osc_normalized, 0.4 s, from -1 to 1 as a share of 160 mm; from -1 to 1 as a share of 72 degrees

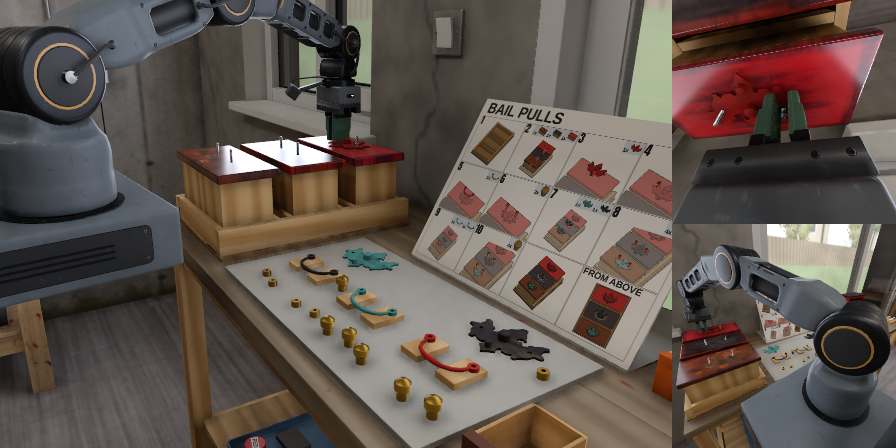R 655 190 165, 0 0 -100, 9 100 0, 13. Base. Camera -81 -795 376, 56 76 -32, 80 -60 0

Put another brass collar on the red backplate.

[0.000, 0.001, 0.025, 0.000, 0.000, 0.000, 0.41, 0.000, 0.000, 0.000]
